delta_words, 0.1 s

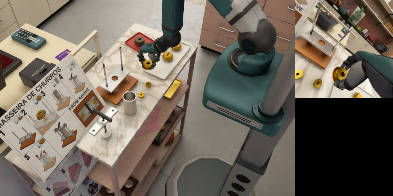R 0 1021 1011, 0 100 0, -76 0 64, 42, tips 15 17 125, 22 74 125, 4 76 125. Base. Camera 1135, 0 78 62, 100 0 0

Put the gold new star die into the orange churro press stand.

R left 29 up 9 near 35 ccw 6 close 14t502521496i498486497m501492498 B500500500
